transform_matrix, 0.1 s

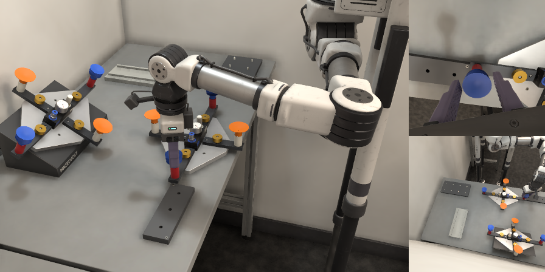R 535 313 947, 0 0 -100, 37 -93 0, 48. Base. Camera 214 1105 1573, 25 -79 -56, -96 -29 -1
matrix: 0.927 0.375 0.000 0.535 0.375 -0.927 0.000 0.313 0.000 0.000 -1.000 0.947; gripper: 0.048
base: 0.000 0.000 0.000

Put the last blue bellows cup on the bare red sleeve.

matrix: 0.927 0.374 0.000 0.533 0.374 -0.927 -0.001 0.312 -0.001 0.000 -1.000 0.968; gripper: 0.088
